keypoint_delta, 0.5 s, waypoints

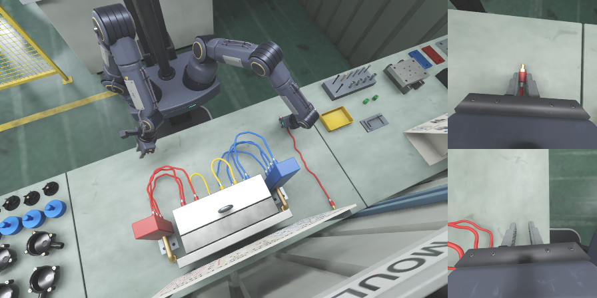R -355 920 364, -44 87 -23, -47 0 88, 26. L 311 1004 579, -20 87 46, 92 0 39, 15. Base. Camera 1019, 1 92 38, 100 -1 0

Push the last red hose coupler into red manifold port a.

R500500500 L461351546580505470606511503 B500500500
